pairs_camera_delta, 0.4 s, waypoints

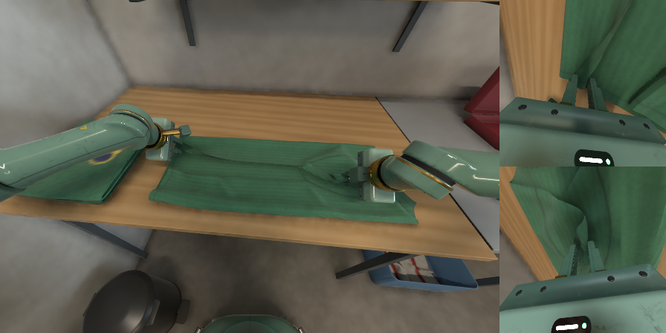R 276 34 462, 4 15 99, -7 99 -14, 20. L -237 -65 557, 5 7 100, -7 100 -7, 20. Base. Head 0 50. Camera 416, 0 -64 -77

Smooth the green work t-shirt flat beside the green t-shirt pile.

R: position x=+0 y=+2 z=-1 rotation rx=+0.1 ry=+0.0 rz=+0.0 | L: position x=+0 y=+1 z=-1 rotation rx=-0.5 ry=+0.0 rz=+0.0 | base forward=+0 left=+0 turn_left=+0.0
